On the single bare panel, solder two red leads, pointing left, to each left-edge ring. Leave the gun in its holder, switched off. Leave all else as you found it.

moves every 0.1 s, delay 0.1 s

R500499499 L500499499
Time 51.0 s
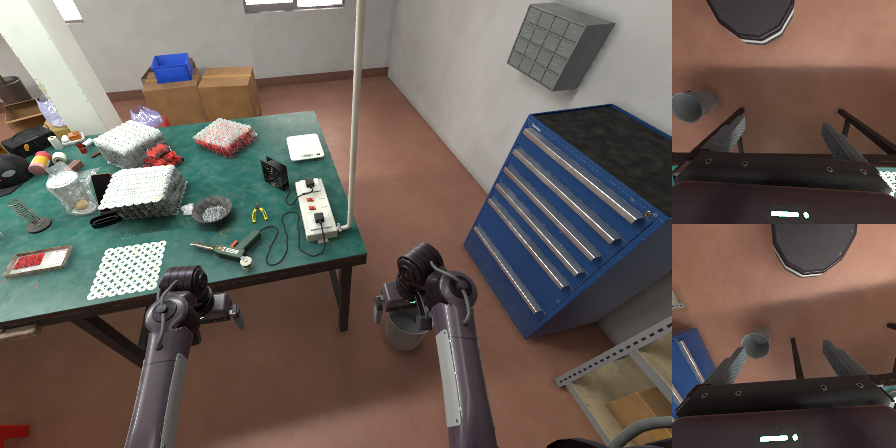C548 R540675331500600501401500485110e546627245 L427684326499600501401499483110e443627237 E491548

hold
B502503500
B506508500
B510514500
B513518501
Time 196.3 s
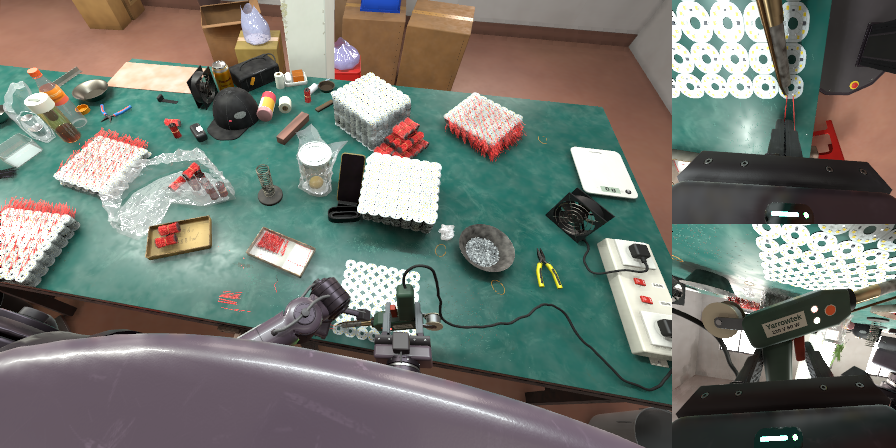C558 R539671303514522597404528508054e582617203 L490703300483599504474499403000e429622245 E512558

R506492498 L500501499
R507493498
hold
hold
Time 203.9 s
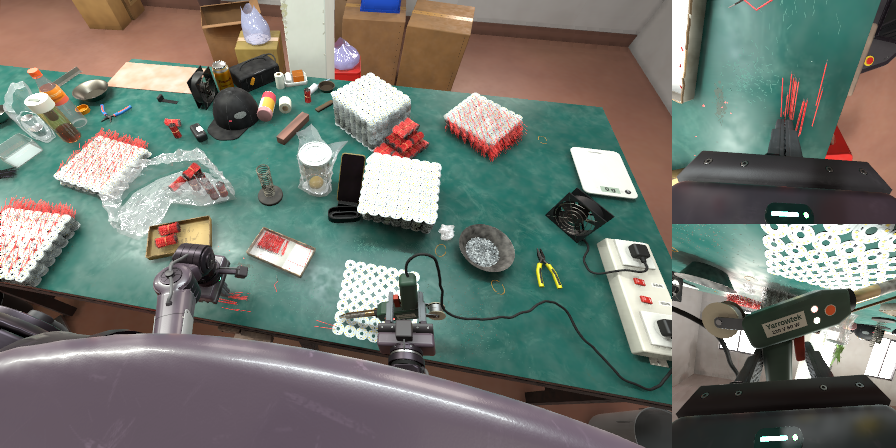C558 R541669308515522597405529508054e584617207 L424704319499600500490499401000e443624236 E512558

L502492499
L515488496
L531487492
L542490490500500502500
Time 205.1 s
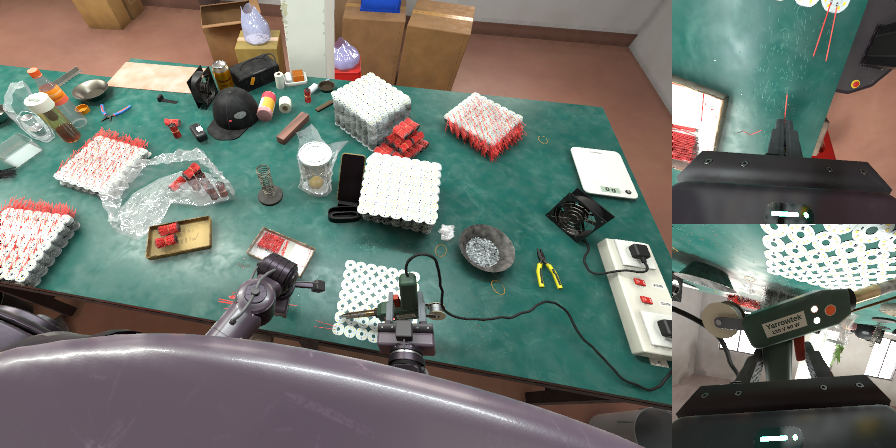C558 R541669308515522596405529508054e584617206 L469698309488599501490500400000e430621233 E512558

L548499487500500503500
L535502491
L520504495500500500500
L509506497
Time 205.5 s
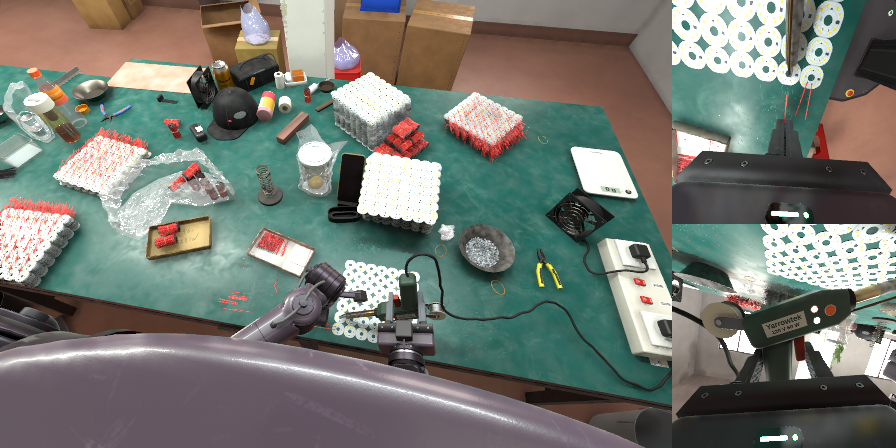C558 R541669308515522596405529508054e584617206 L488698304483599502490500400000e431623245 E512558

L504506497
L501504498
L499503499
L499502500
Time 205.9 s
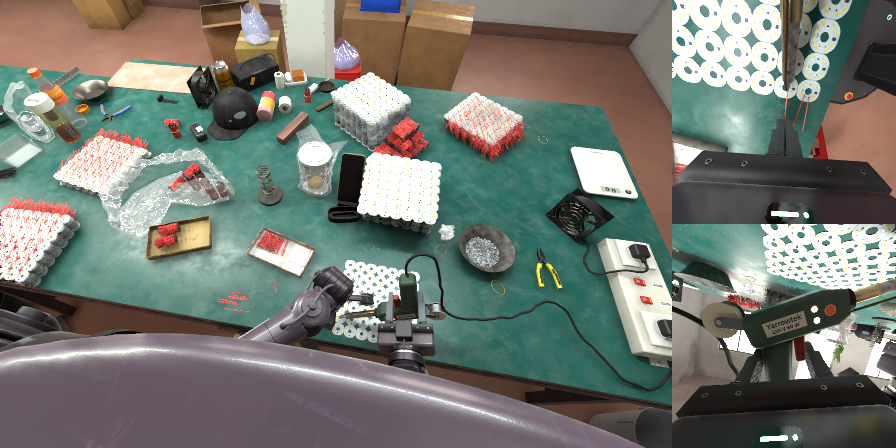C558 R541669308515522596405530508054e584617206 L491701304483599501491500400000e433623246 E512558

hold
hold
hold
R496499499 L497502498
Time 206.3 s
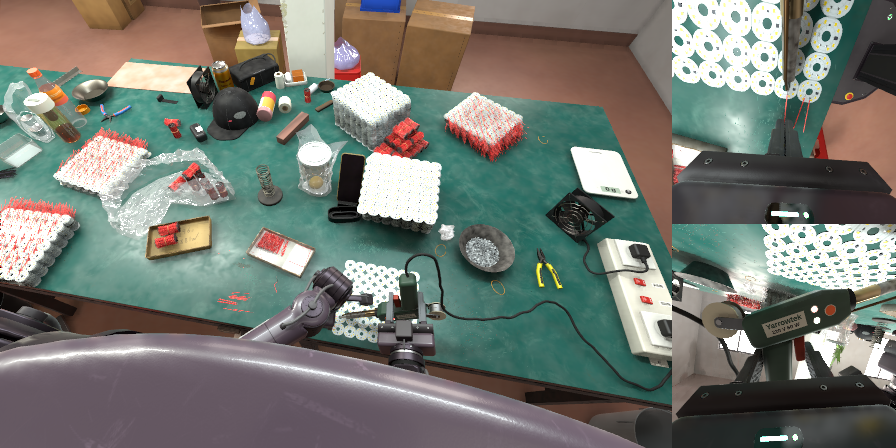C558 R541669308515522596405530508054e584617206 L491701304483599501490500400000e434623246 E512558

R493500499 L495504498
R494501500 L496504498
R497501500 L498502498
R500502500 L499501499
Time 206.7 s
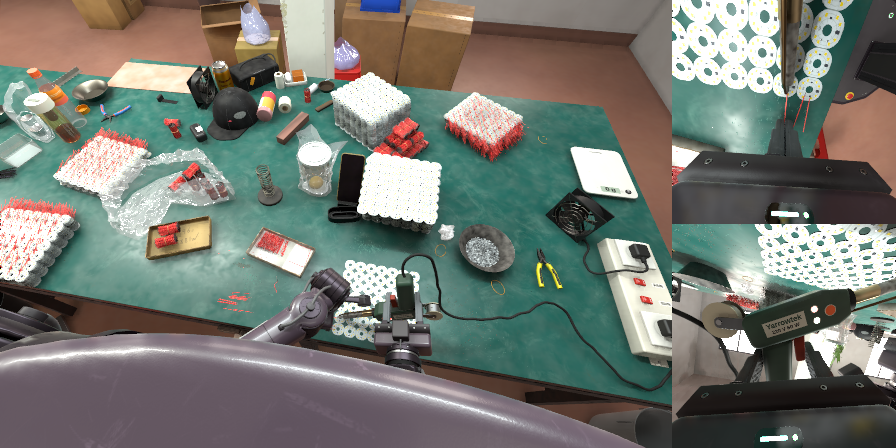C558 R539670308515522596405529508054e583618207 L490703303483599501490500400000e433623245 E512558

R500503499
hold
hold
hold
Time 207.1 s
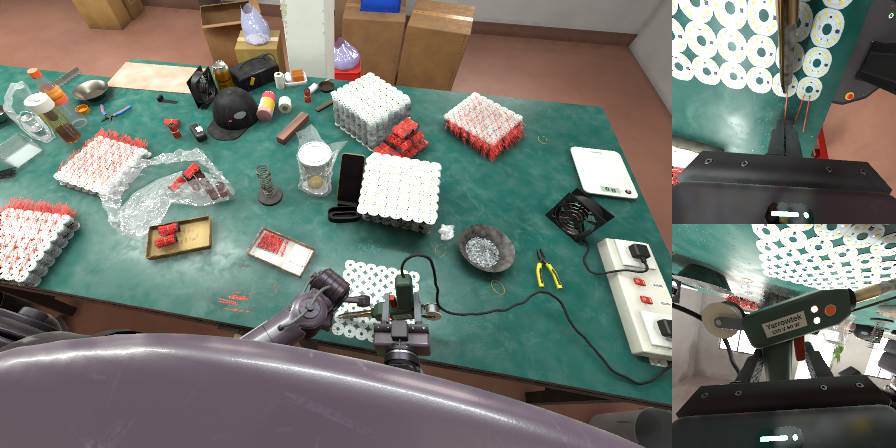C558 R539671308515522597405529508054e582618207 L490703303484599501490500400000e433623245 E512558

hold
hold
hold
hold
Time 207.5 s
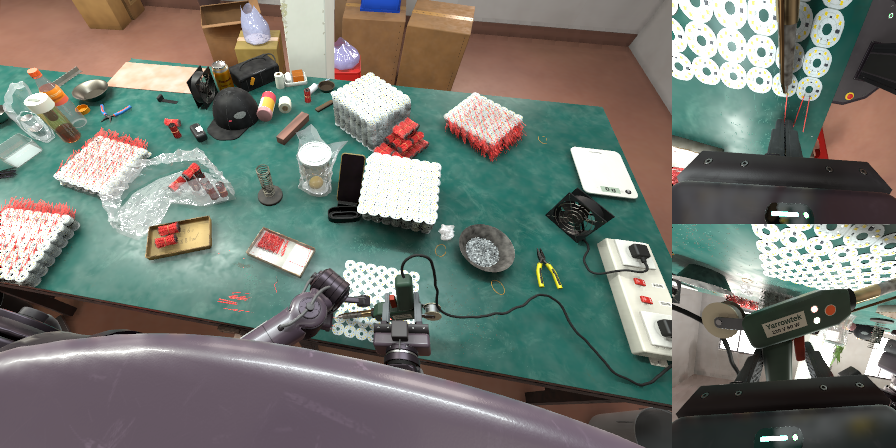C558 R539671308515522597405529508054e582618207 L490703303484599501490500400000e433623245 E512558

hold
R500499499500500499500
hold
hold
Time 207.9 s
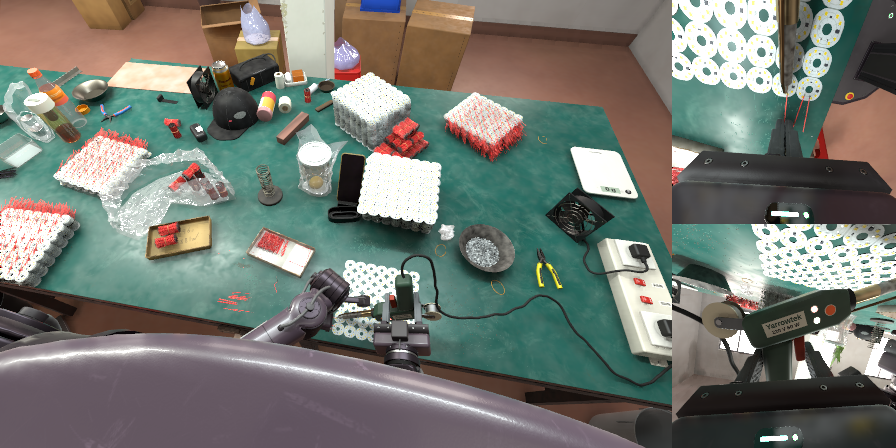C558 R539671308515522596405529508054e582618207 L490703303484599501490500400000e433623245 E512558

R500497499
R500494499
R500495499 L500499500
R501497499
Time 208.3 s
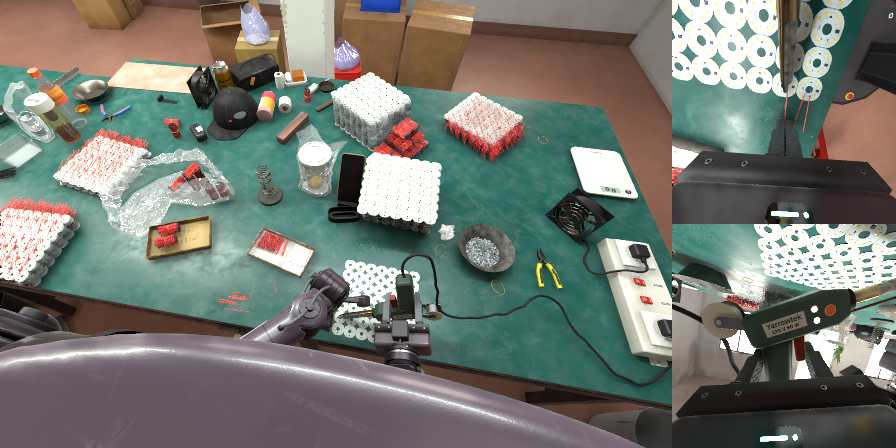C558 R539670308515522596405530508054e582618207 L490703303484599501490500400000e433623245 E512558

R500499499 L500500500
R499501499 L500501500
R499503500
R500503500
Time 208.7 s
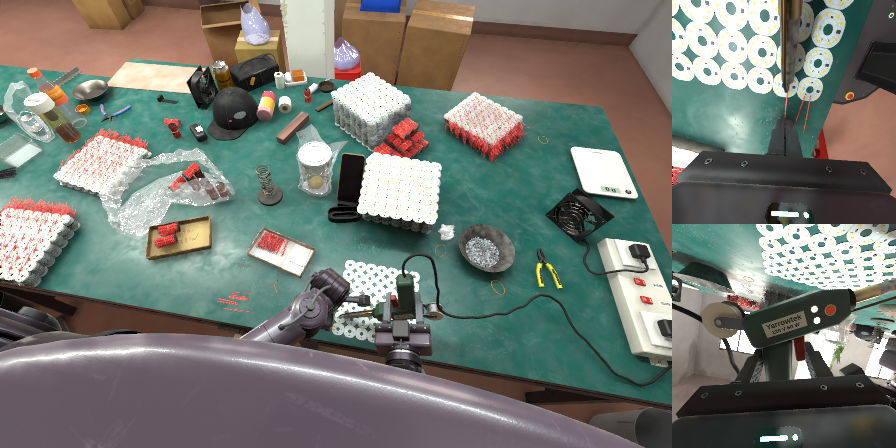C558 R539670308515522596405530508054e582618206 L490703304483599501490500400000e434623245 E512558

R500502500
hold
hold
hold
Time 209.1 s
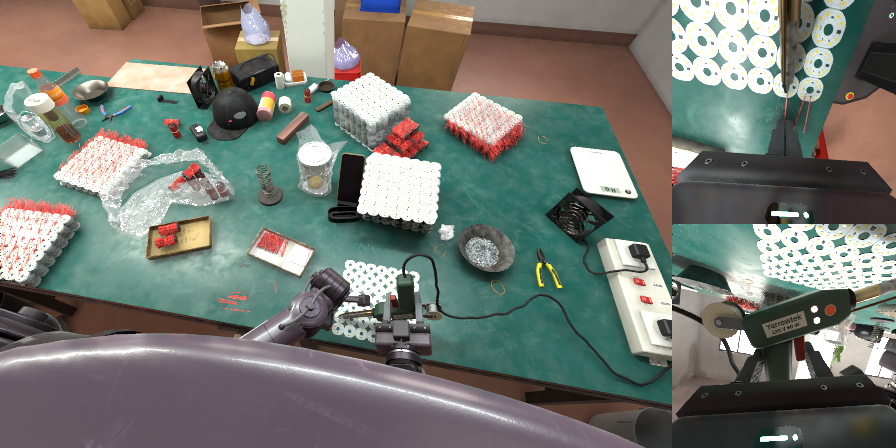C558 R539671308514522596404528508054e582618207 L490703304483599501490500400000e434623245 E512558

hold
hold
hold
hold
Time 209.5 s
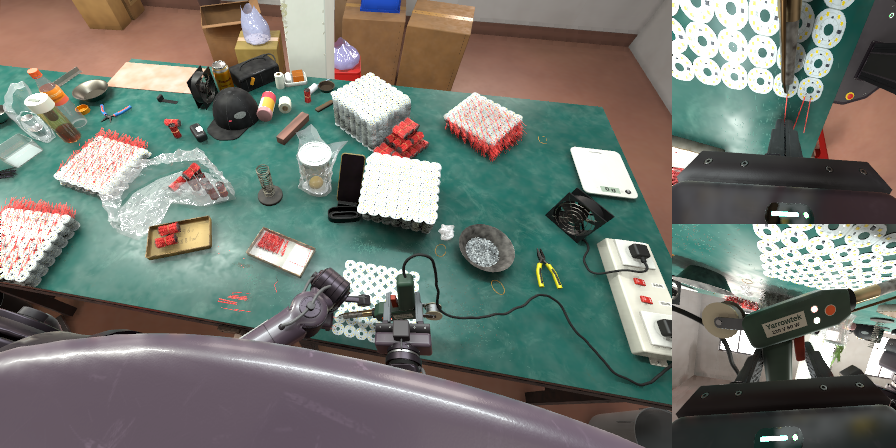C558 R539671308514522596404528508054e583618207 L490703304483599501490500400000e434623245 E512558

hold
hold
hold
hold
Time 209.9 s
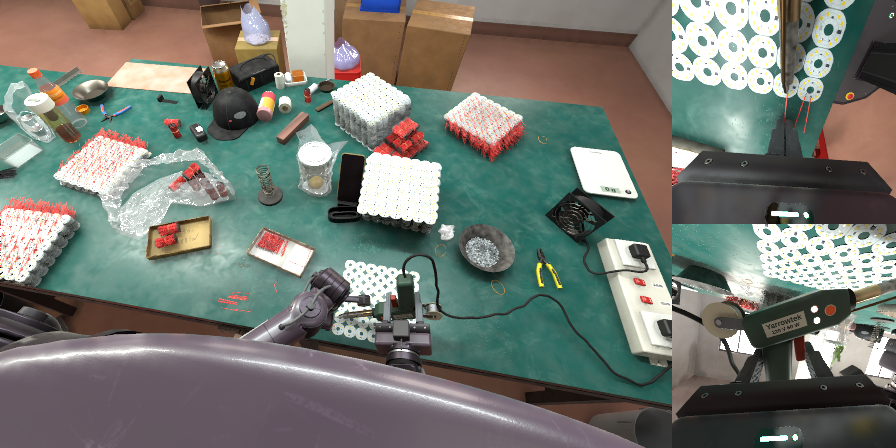C558 R539671308514522596404528508054e582618207 L490703304483599501490500400000e434623245 E512558

R500497498
R502494498 L500501500
R506492498
R507492498
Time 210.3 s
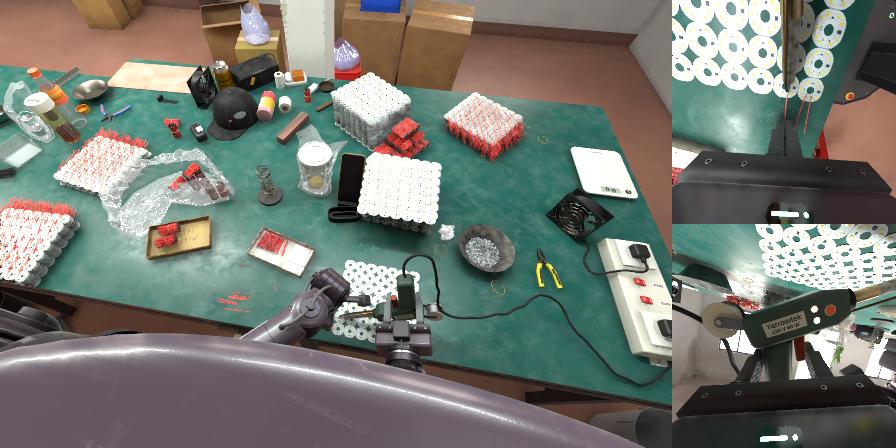C558 R540670308515522596405530508054e583618206 L490703304483599501490500400000e434623245 E512558

R504495498 L499500499
R501497499
hold
hold
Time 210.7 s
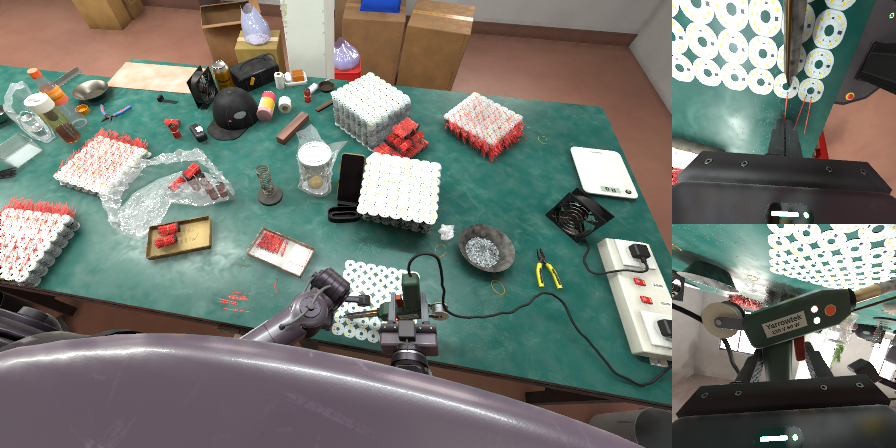C558 R542668308515522596405530508054e585616206 L490703304483599501490500400000e434623245 E512558

hold
hold
hold
hold
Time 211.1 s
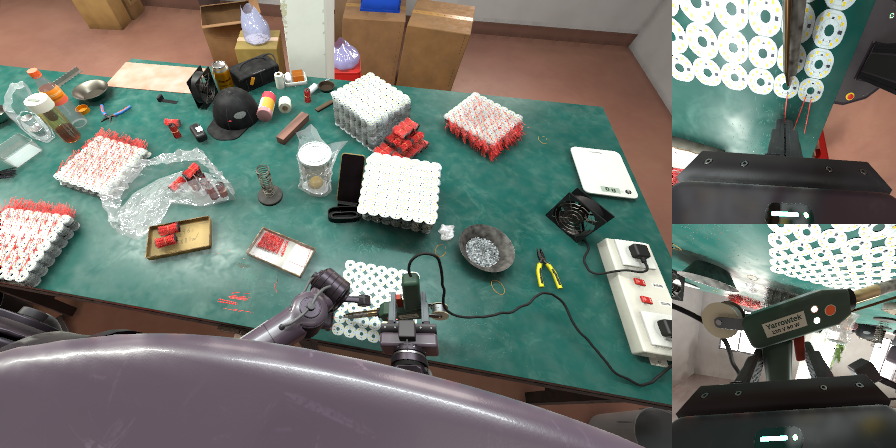C558 R542668308515522596405530508054e585616206 L490703304484599501490500400000e434623245 E512558

L498500499
hold
hold
hold
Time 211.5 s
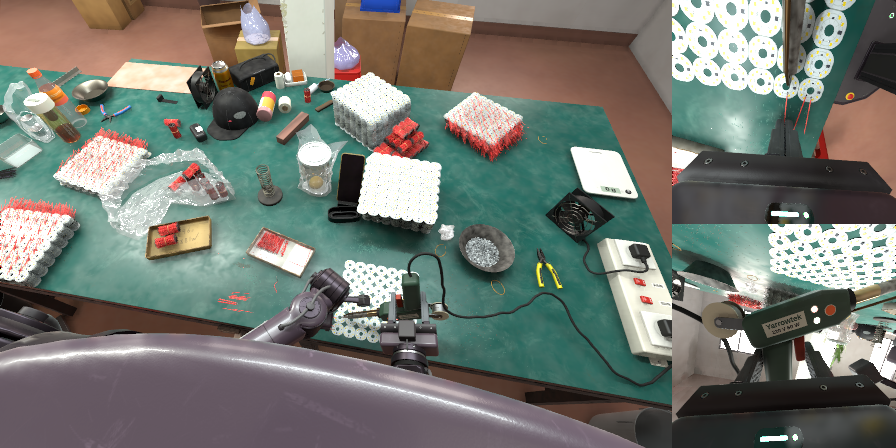C558 R542668308515522596405530508054e585616206 L490703304484599501491500400000e433623245 E512558

L499498499
L499496499
L498496500
L496497500
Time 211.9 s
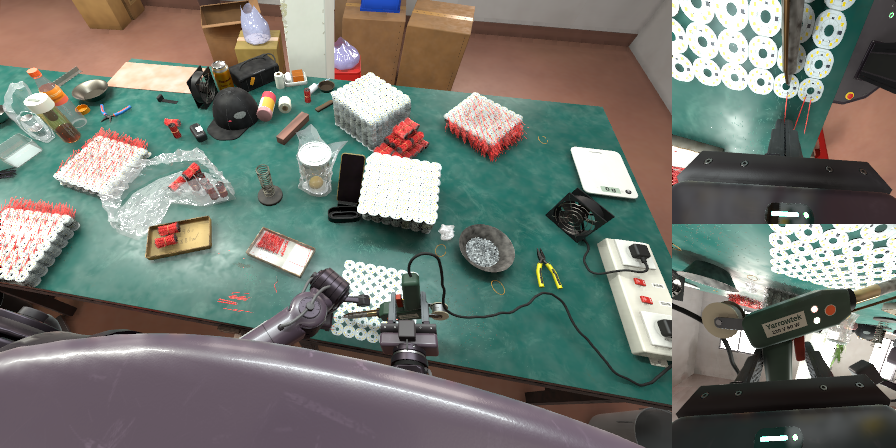C558 R542668308515522596405530508054e585616206 L490703303483599501491500400000e433623245 E512558

hold
hold
hold
hold
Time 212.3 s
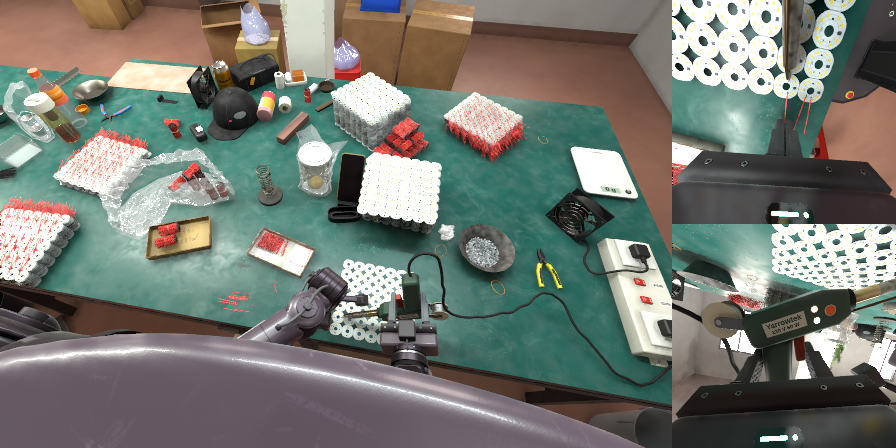C558 R542668308515522596405530508054e585616206 L489702304483599501490500400000e433623244 E512558

hold
L501499500
hold
hold
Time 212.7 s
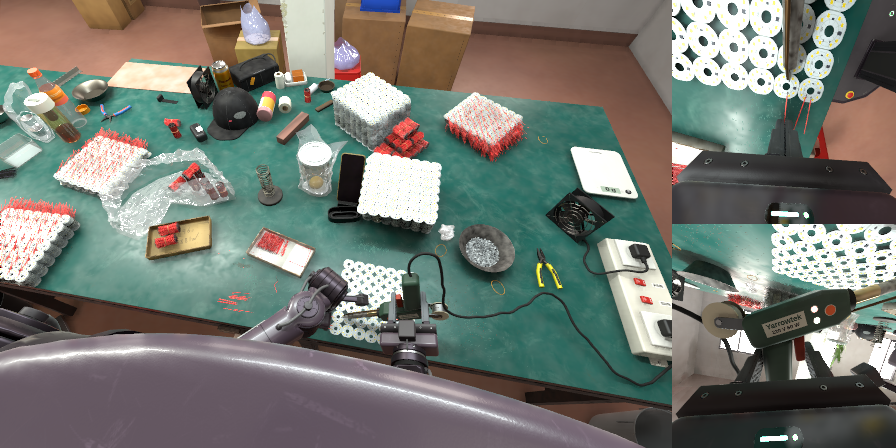C558 R542668308515522596405530508054e585616206 L489702304483599501490500400000e433623245 E512558

hold
R510501503494502503500 L502502499
R519503506487505506500 L503504499500500500514
R522504507484506507500e519492504 L503503499500500500507
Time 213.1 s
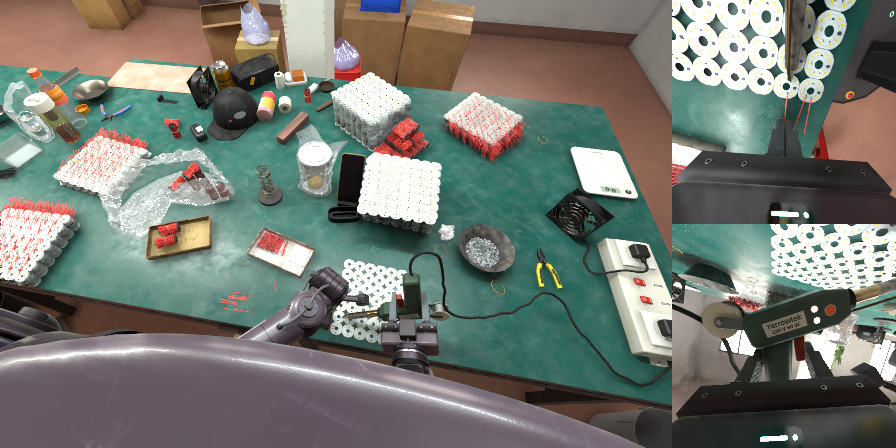C558 R544668308516526595404528508054e587616206 L490703304483599501490500400000e433623245 E512558

R523504506484506507500
R522504505485505507500
R520506503485505507500 L499498499
R520508502484505507500 L498495499
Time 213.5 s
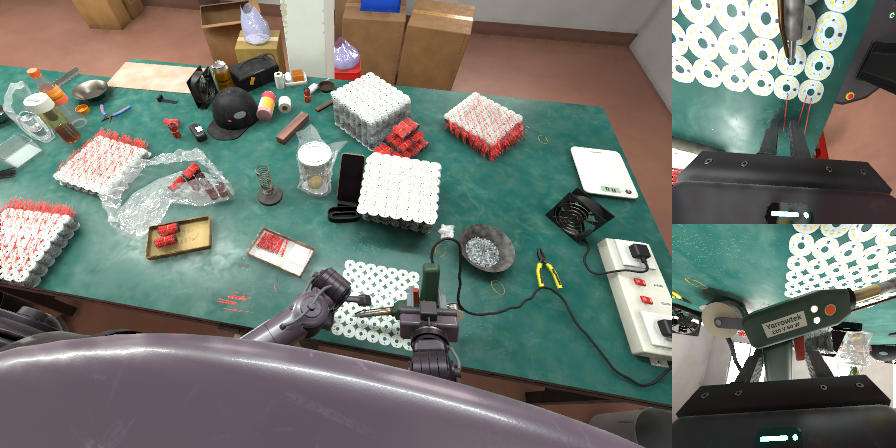C558 R554671311519551584402519511054e595612207 L490703304483599501490500400014e434623245 E512558

R520509501484505507500 L496491500
R521511500485506506500 L484490503
R520512500485506506500 L470491507
R519514499484505507500 L458495510500500498500
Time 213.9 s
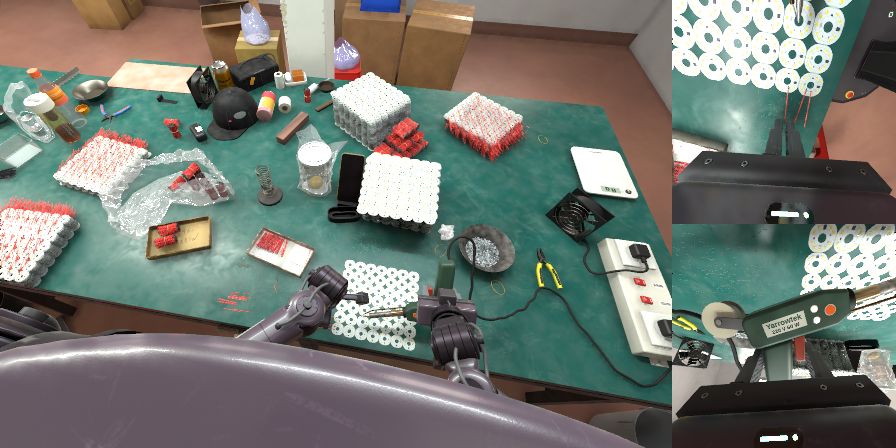C558 R563676312519571567402512516054e600608208 L487700304483599501490500400005e431623244 E512558

R519515497484505507500 L452498511500499496500e493495473
R519516494484505507500 L450500510500499496500e501496473
R517516493484505507500 L450501511500499496500e510498477
R517518492484506507500 L451500512500499496500e517500483
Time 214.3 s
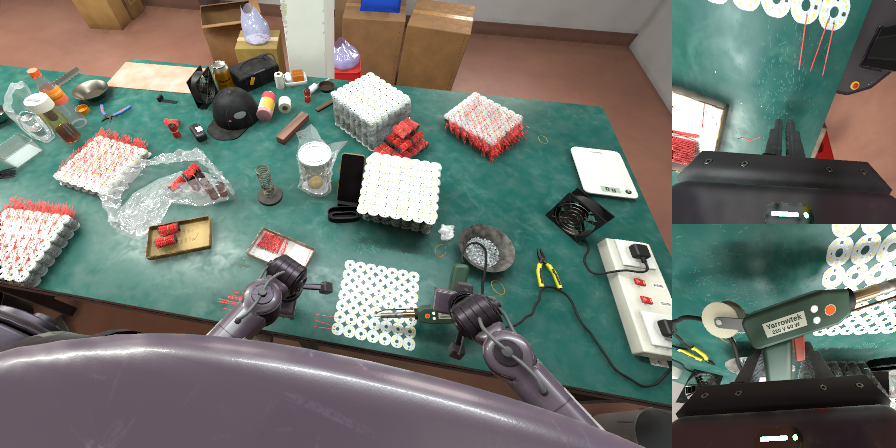C558 R573684312516587546403506522054e597610205 L467699309488599501491500400005e429621233 E512558

R517519492484506507500 L451499513500499497500
R517519492484505507500 L450500514500499497500
R517518492484505507500 L448501515500499496500
R515518490484505507500 L449502513499499496500
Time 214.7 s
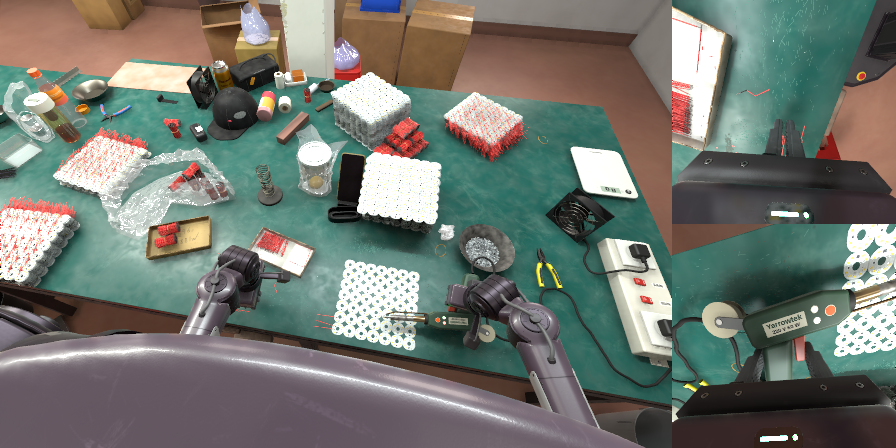C558 R581693308508597522405501530054e580620210 L445699315494600501493500400005e438622228 E512558

R512516489485505506500 L452502509499499497500
R507514493491503504500 L465503506
R502512498 L481505503
R500511498 L492504501
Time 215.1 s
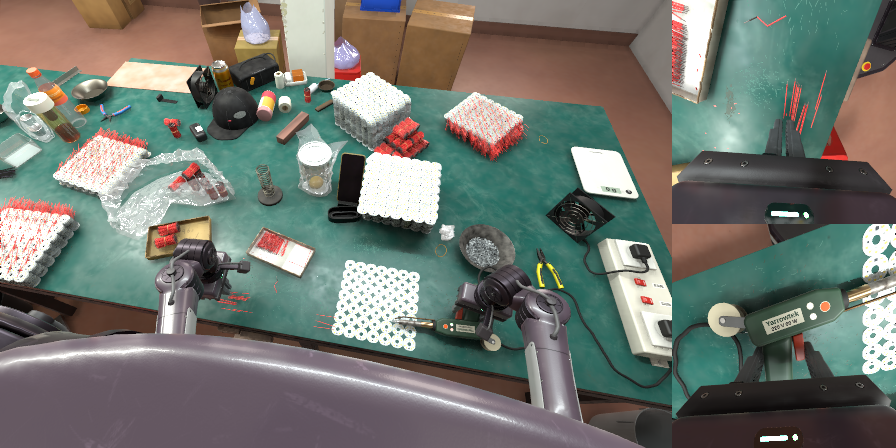C558 R587701304500600502407499537054e571623221 L426701320499600499494499400005e445624235 E512558

R500511497499500499514 L497503499
R499509496499500499513 L500503499
R499506496 L501502498
hold
